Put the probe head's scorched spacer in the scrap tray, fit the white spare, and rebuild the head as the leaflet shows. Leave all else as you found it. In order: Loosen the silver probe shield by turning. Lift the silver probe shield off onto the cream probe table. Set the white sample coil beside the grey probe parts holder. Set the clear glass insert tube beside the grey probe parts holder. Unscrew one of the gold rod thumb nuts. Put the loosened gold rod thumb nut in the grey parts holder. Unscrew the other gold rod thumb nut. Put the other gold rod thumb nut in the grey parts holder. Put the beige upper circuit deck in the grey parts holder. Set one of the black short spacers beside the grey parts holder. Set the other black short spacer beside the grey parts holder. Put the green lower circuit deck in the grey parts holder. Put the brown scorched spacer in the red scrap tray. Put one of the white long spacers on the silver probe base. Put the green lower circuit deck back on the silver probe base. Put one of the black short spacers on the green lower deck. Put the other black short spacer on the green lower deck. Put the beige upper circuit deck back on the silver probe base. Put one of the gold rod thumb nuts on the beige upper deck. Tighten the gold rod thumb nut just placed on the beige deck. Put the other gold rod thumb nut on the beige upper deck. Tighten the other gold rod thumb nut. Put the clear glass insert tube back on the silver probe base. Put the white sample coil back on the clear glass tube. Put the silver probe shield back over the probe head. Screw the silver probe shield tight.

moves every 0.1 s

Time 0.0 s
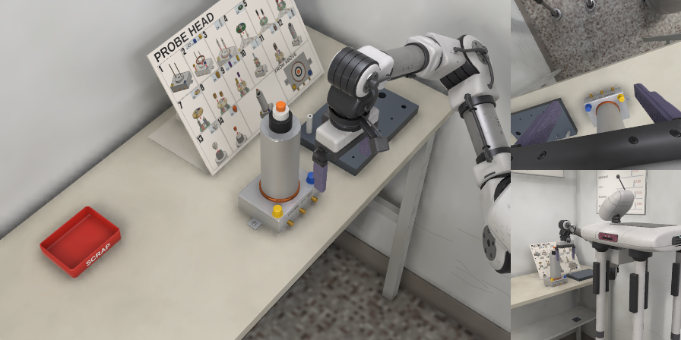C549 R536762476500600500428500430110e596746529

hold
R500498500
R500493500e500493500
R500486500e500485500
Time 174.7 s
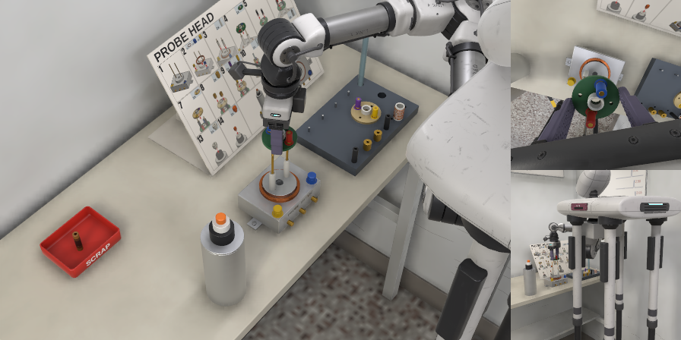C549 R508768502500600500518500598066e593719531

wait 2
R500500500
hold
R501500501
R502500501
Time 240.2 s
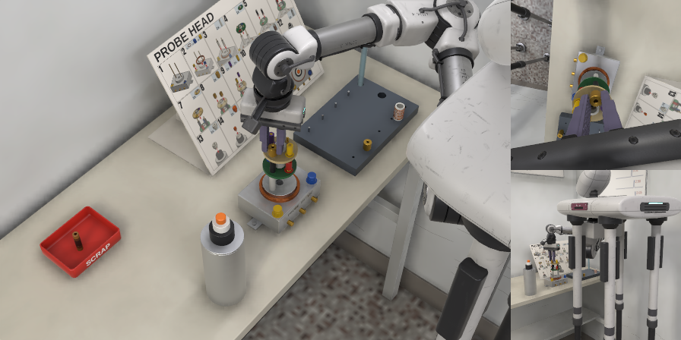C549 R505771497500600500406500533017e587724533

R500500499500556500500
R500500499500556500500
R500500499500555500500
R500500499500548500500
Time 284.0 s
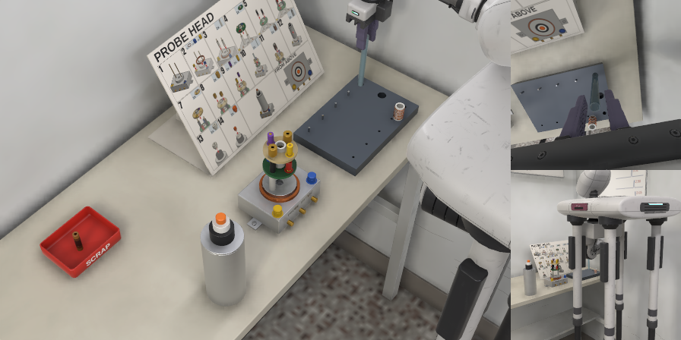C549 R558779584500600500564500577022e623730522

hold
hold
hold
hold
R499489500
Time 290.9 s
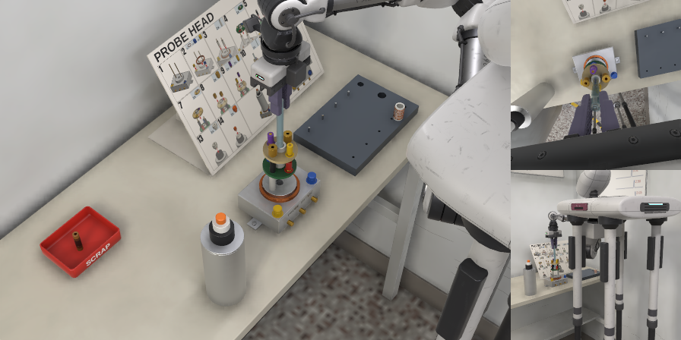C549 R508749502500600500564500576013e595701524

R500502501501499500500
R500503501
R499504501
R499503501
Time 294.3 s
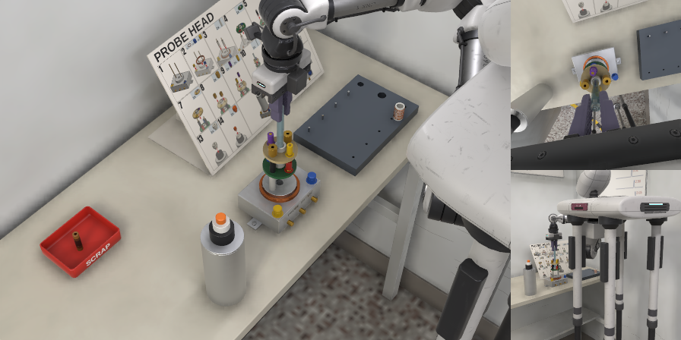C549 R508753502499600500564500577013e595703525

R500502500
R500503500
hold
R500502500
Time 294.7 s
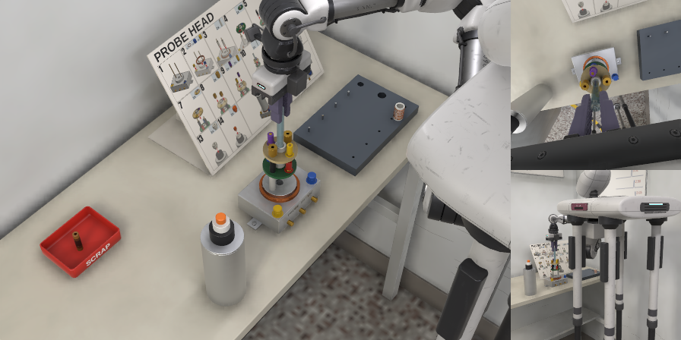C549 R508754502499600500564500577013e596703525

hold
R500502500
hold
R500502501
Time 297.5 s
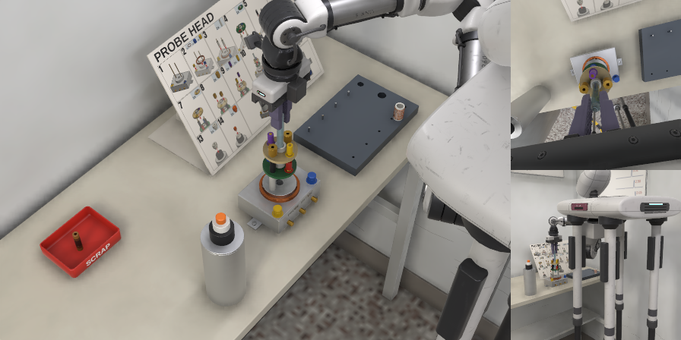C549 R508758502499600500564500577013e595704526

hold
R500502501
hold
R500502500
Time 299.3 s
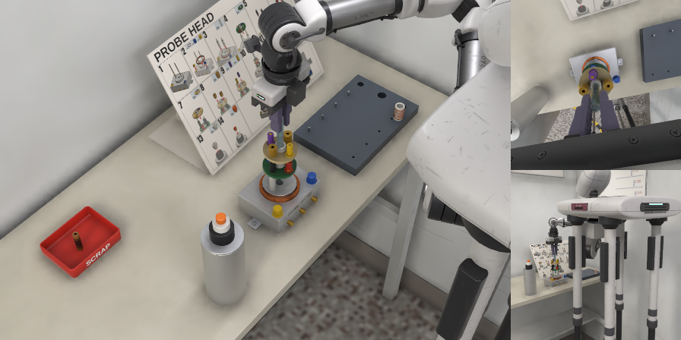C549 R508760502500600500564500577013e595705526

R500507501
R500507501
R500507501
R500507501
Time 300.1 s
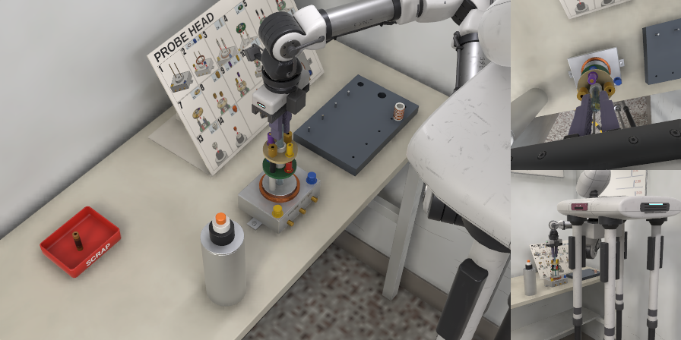C549 R508765502500600500564500577013e595707527

R500506501
R499507502
hold
hold
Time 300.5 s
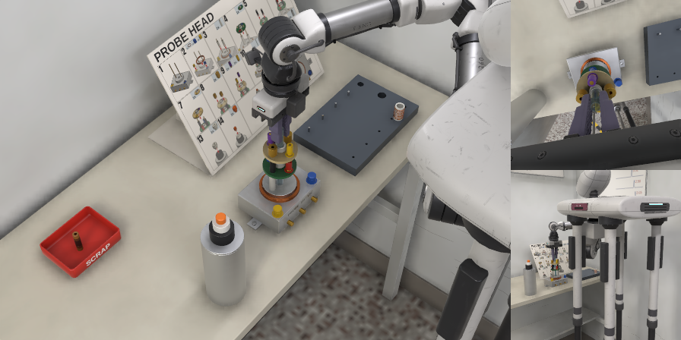C549 R508767502500600500564500577013e595708527

hold
R500500500500500500500
hold
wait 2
R500500501500500500515
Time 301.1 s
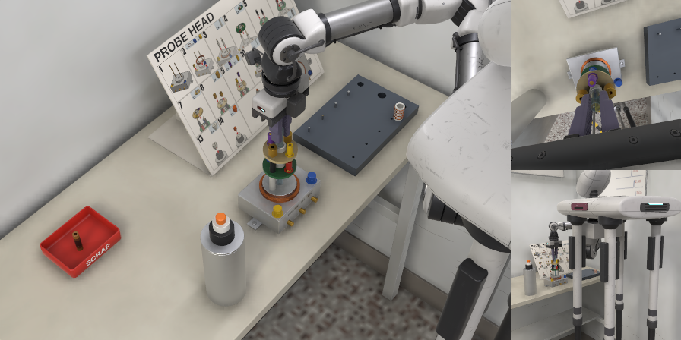C549 R508767501500600500564500577013e595708527

hold
hold
hold
R500497500
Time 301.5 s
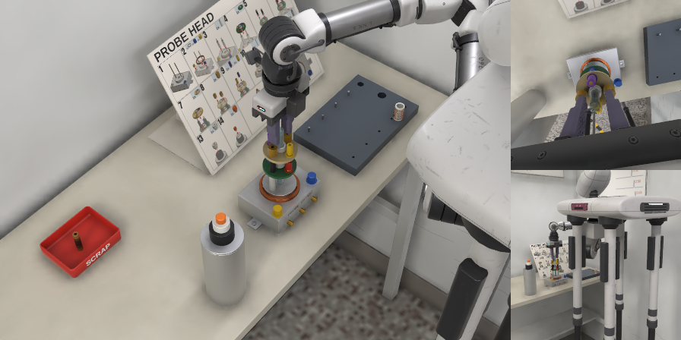C549 R508767502500600500564500577028e595708527

R500487500
R501479502500500499506
R506478506
R514482512
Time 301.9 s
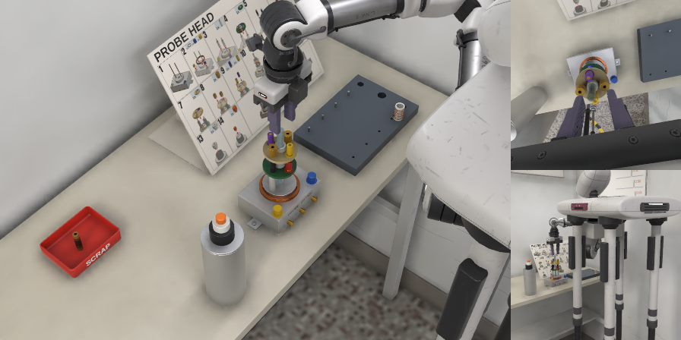C549 R510759503501600500564500577034e596705526

R527490523
R538499531
R543505535
R543508535
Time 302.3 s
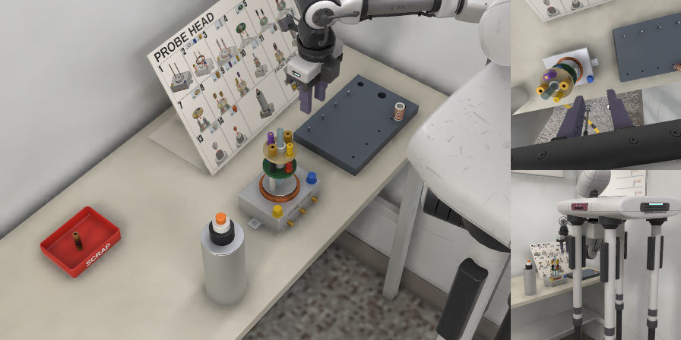C549 R526759516500600500564500577034e613709522

R541510534
R539511535
R539514535
R539517535
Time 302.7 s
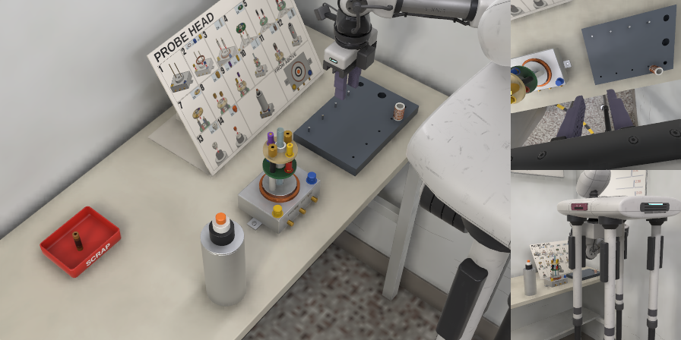C549 R542763529500600500564500577034e630717515

R538518535501500500500
R539519535
R540521534e524521484
R540525533
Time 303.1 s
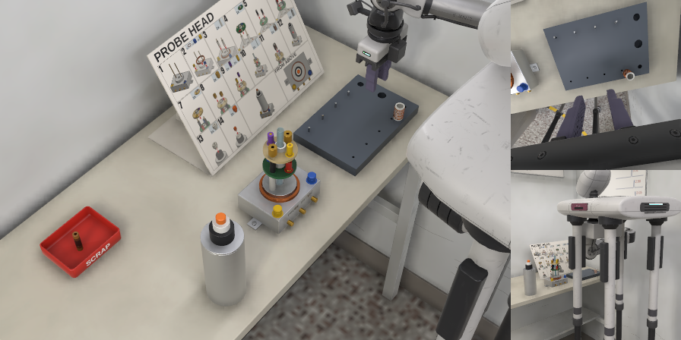C549 R561773544500600500564500577034e641725508

R537530530
R533534527
R527539522
R521539517
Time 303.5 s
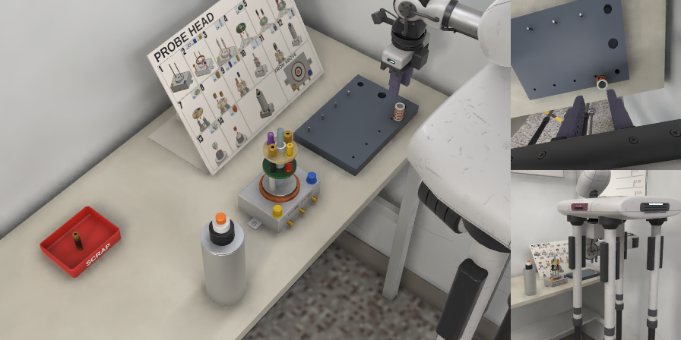C549 R574786554500600500564500577034e647734502

R512533510
R505524504
R501512501
hold
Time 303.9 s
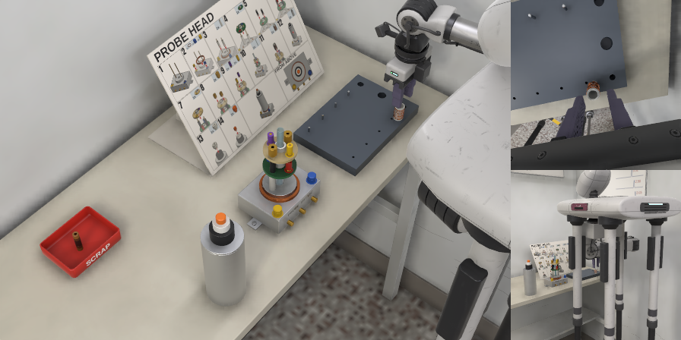C549 R577797557500600500564499577034e649739501

hold
R498509498
R497517498
R498519498
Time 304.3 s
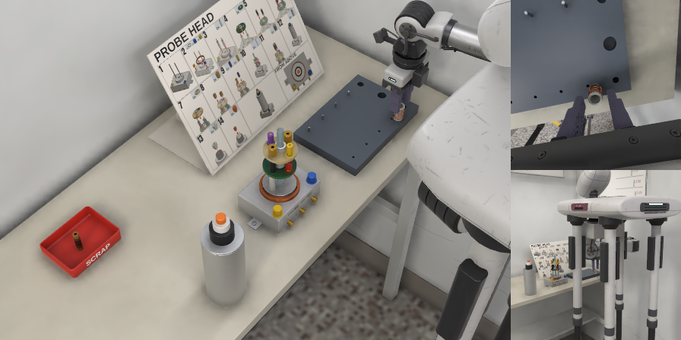C549 R576801556500600500564499577034e648741501

R499516499
R500510499
R499505500
R500502500
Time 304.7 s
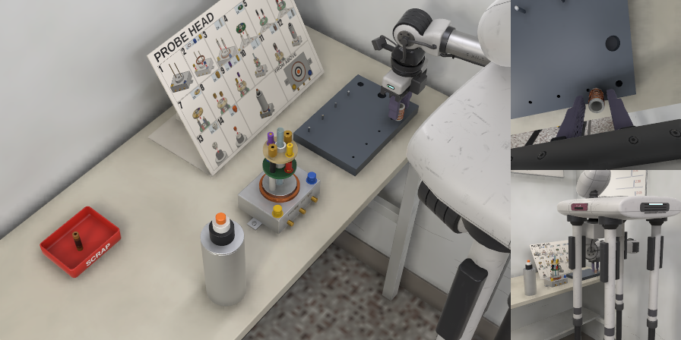C549 R576805556500600501564499577034e648743501

R500501500
hold
R500500500500500500481
hold
hold
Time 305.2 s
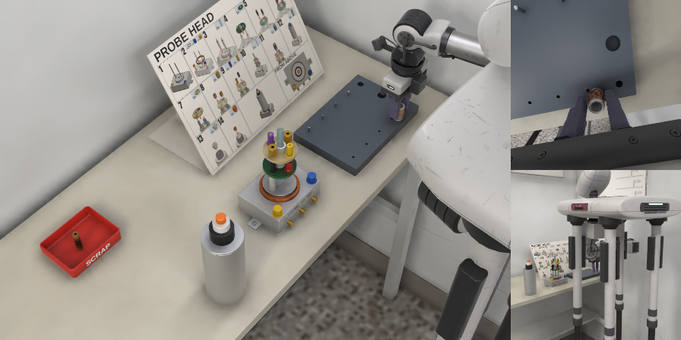C549 R576805556500600501564499577028e648743501

hold
hold
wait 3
R500488498
R499475497
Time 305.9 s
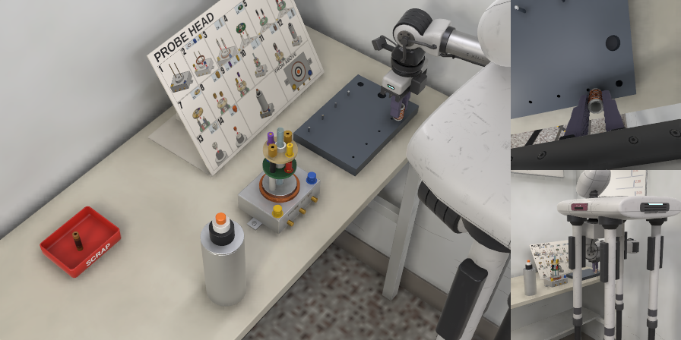C549 R576804555500600501564499577020e648742501

R493463494e498486503
R486457491
R480456486
R477459481
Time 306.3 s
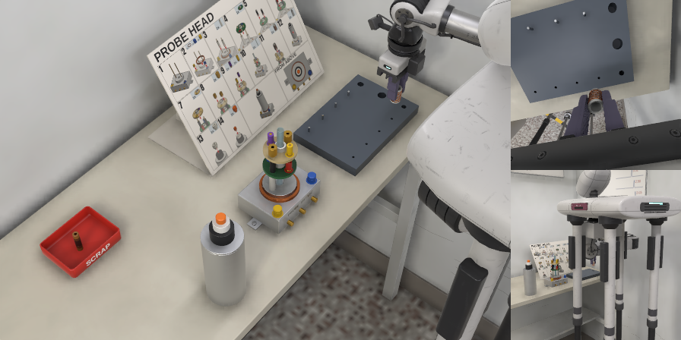C549 R571786552500600501564499577020e647734503

R474462477
R473465476
R470468474
R467471472
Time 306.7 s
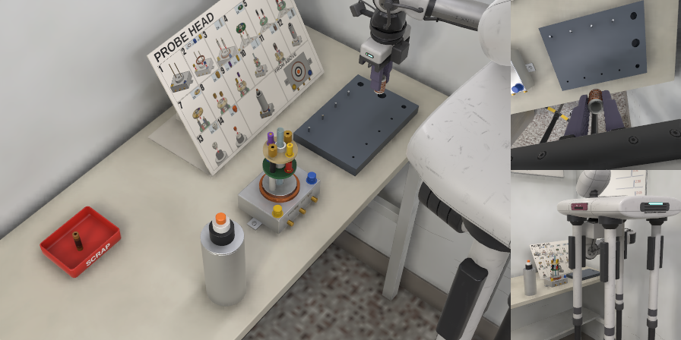C549 R559771542500600501564499577020e641725508

R465473469
R463475467
R462477466
R461480466
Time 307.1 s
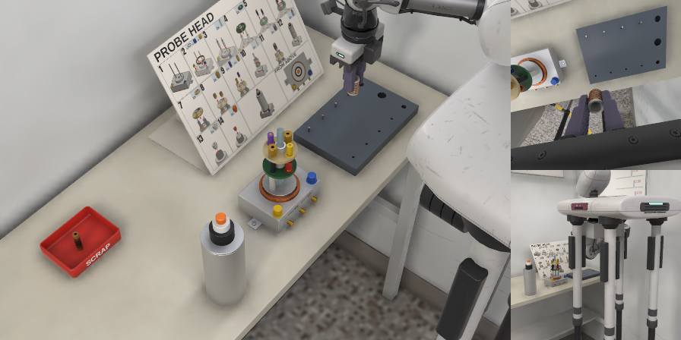C549 R543760529501600501564499577020e631716514

R460484467
R460487468
R459489467
R459491466
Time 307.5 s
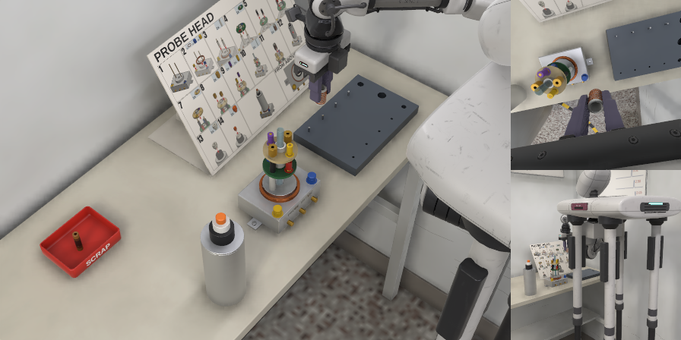C549 R525754515501600501564499577020e614707521

R459496466
R462502468e454499512
R473510477e464515514
R484514487e478517511
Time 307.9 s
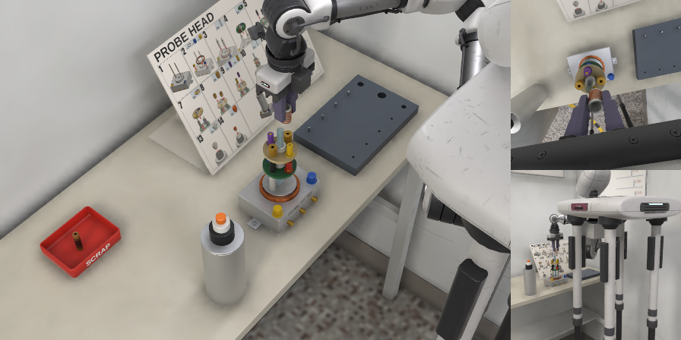C549 R509755503501600501564499577020e596705526

R493510495e491508505
hold
hold
hold
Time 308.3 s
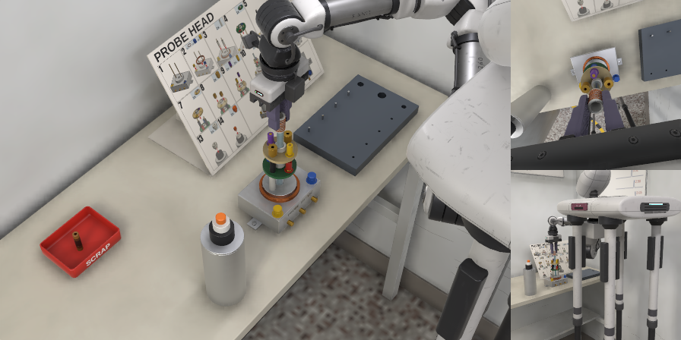C549 R508757501500600501564499577020e593707527

hold
R501500500
R502500501
R501501501
R500502501
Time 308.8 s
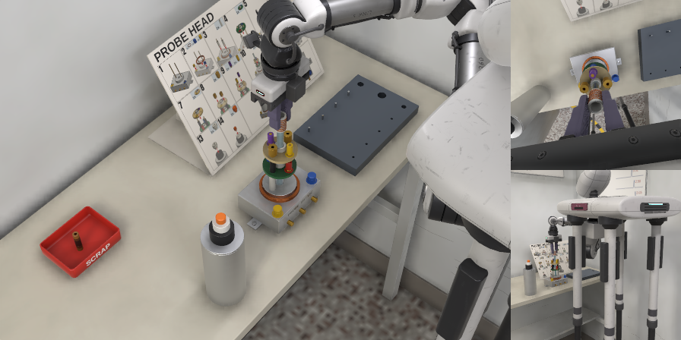C549 R508757502500600501564499577020e594708527

R500503500
R500504500
R500504500
R500504500
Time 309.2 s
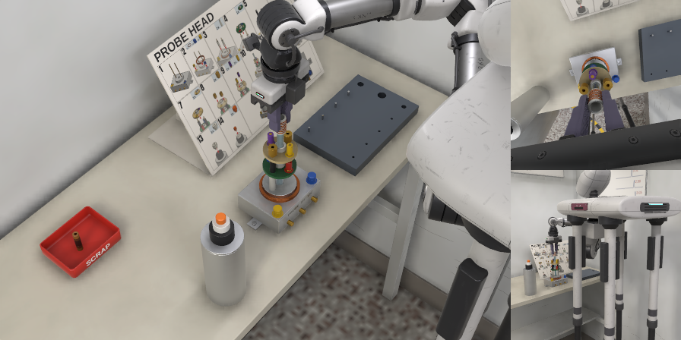C549 R508759502500600500564499577020e594708528

R500505500
R499505500
R498505500
R499505500
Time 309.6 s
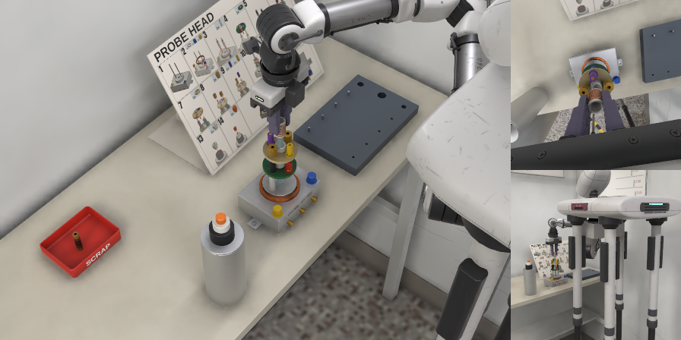C549 R508761502501600501564499577020e593709528

R500506500
R500506500
R500506500
R500506500
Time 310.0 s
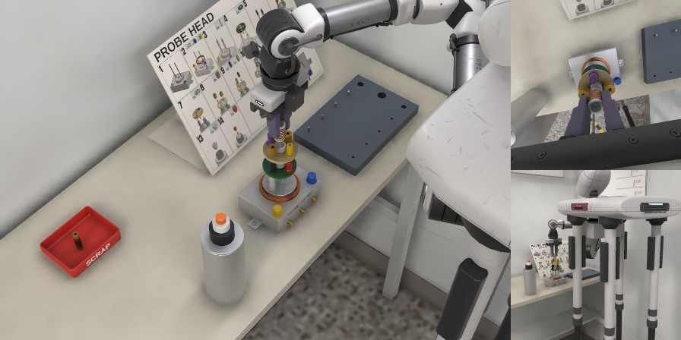C549 R508764502500600500564499577020e594710528

R500506500
R500506500
R500506500
R500506500
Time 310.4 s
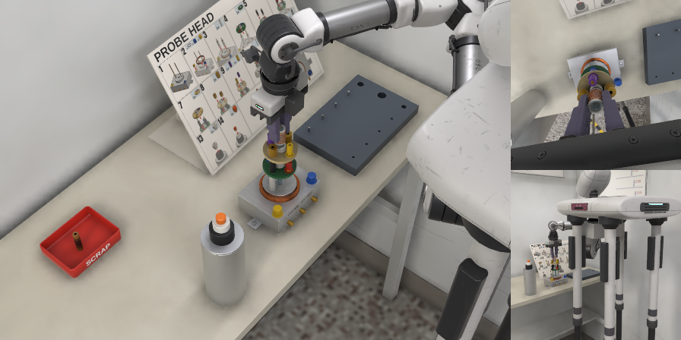C549 R508766502501600501564499577020e594711529

R500506500
R500506500
R501504500
R501503500
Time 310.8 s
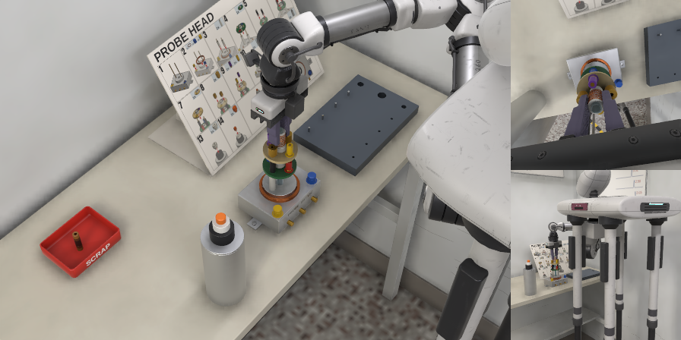C549 R508768502500600501564499577020e594712529

hold
hold
R500500500500500500500
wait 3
R500500500500500500514
hold
hold
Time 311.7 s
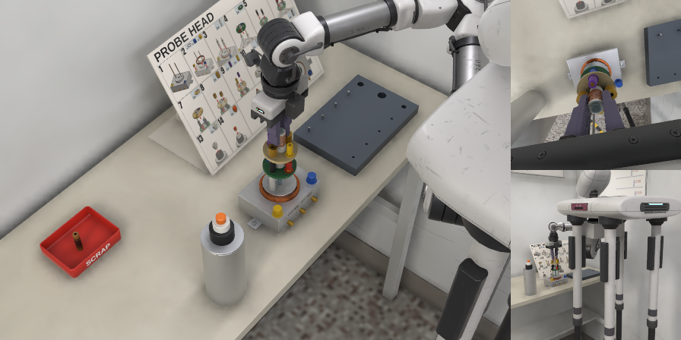C549 R508768502500600501564500577025e594712529

hold
hold
hold
R500497500
R499488500
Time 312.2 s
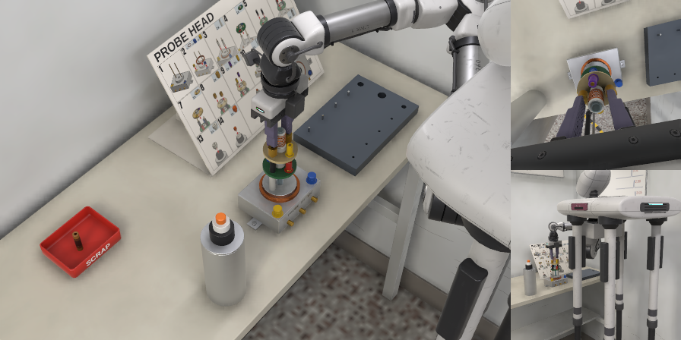C549 R508767502500600501564500577034e594712529

R498479498500500500540
R497473492500498500540
R494472482500493499540
R488475470500486499540
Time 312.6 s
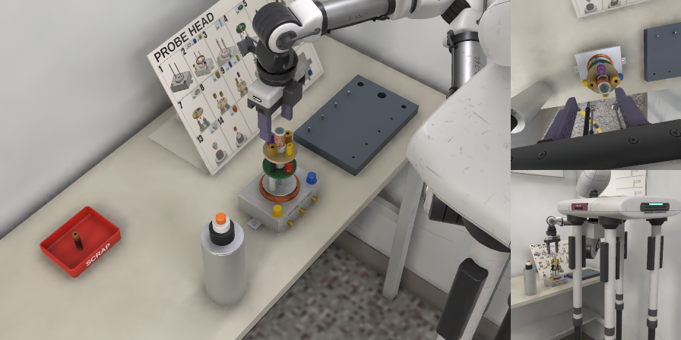C549 R506757498500600501560499580057e591707528

R483480460500478500537
R481486455499469500500
R480490454499462500500
R478493454500458500500
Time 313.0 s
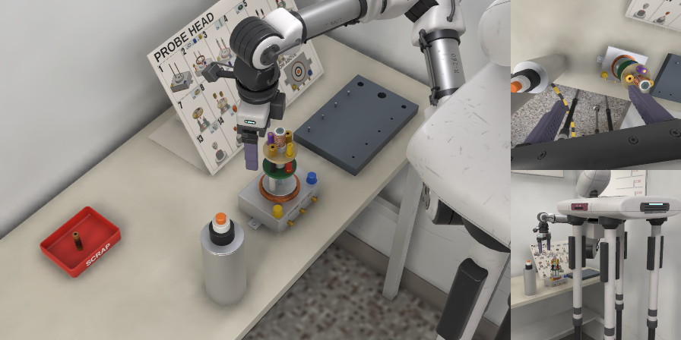C549 R497750478500600500514500599094e574704527

R476496453500456500500
R477500452499456500500
R479504453499460500500e445511486
R480508454500467500500e448510483
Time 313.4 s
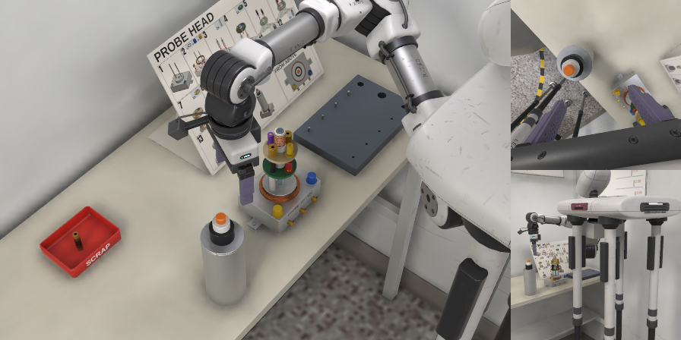C549 R486750458500600500454500589094e550707524

R483512460500475500500
R488515473500483500500
R493514486499491500500
R497508495499496501500
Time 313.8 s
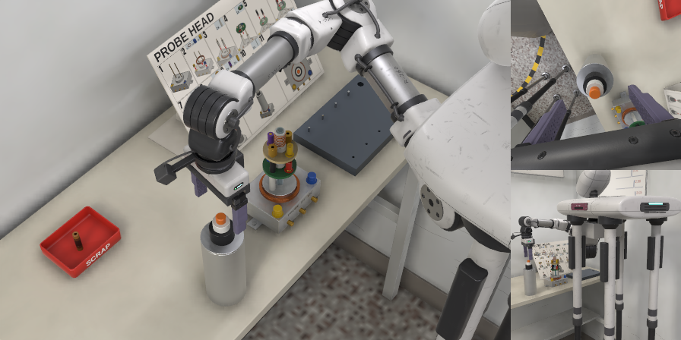C549 R481756448501600500435500576094e536710518

R500502499
hold
hold
R500509500
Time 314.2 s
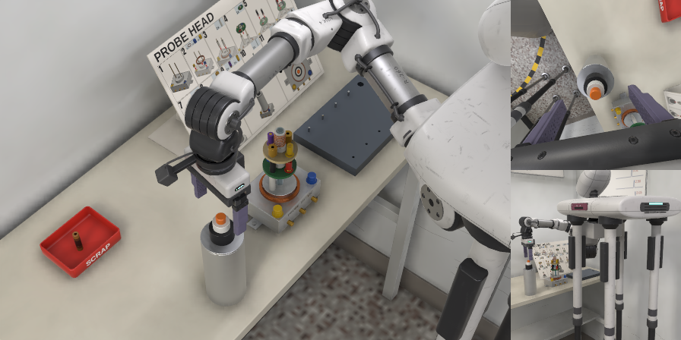C549 R482756448500600500435500576094e536711519

R500519499
R501525499
R502528500
R501529500
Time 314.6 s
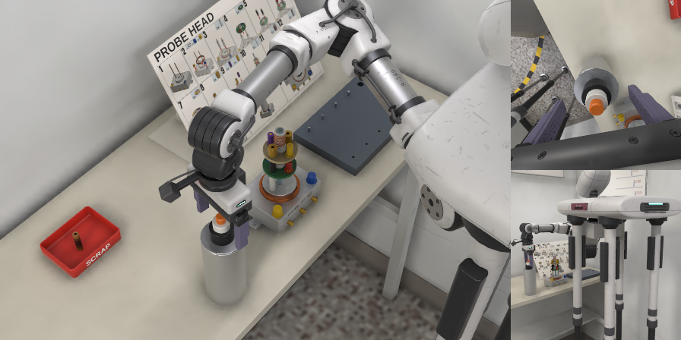C549 R482767448500600500435500576094e535715520

R501529500
R500524499
R500519500
R500511500
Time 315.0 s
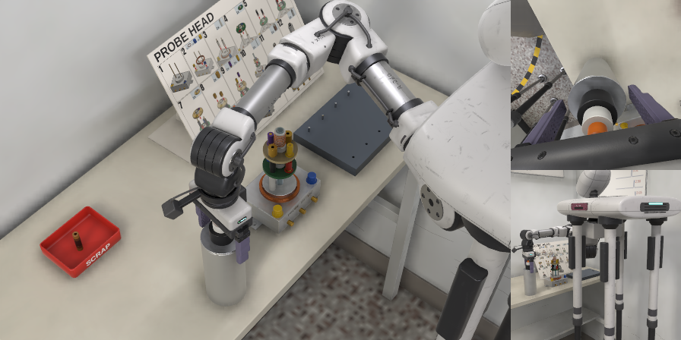C549 R482777447500600500435500576094e535719521

R501505501
hold
hold
R499500500500500500476
hold
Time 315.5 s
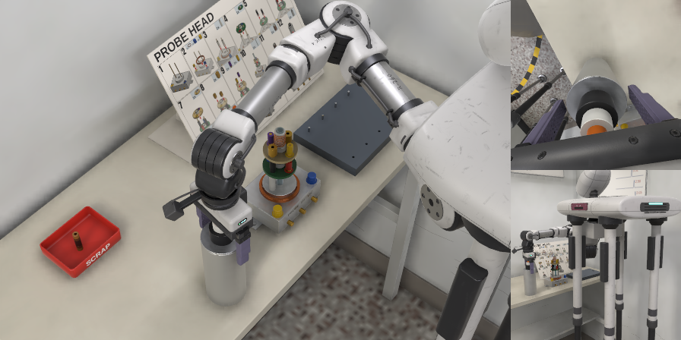C549 R482778448500600500435500576094e535720521

R500500500
hold
hold
hold
hold
R500500500500500500504
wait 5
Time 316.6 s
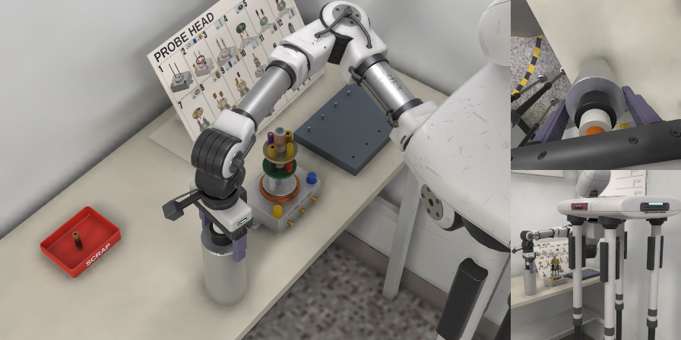C549 R482778448500600500435500576077e535720521

R500488500500499500500
R500476501500497500500
R502461505500491500500
R505451509500484500500
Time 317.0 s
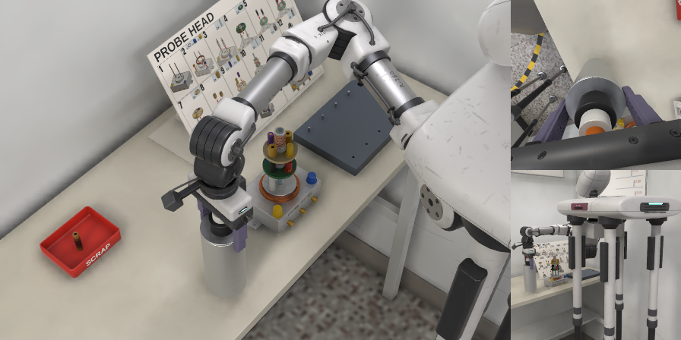C549 R482769448500600500430500572077e536716521

R506448514500476500500e511490503
R507450518500468500500e516486504
R509452524500459500500e521486506
R513453529500452500500e527483507
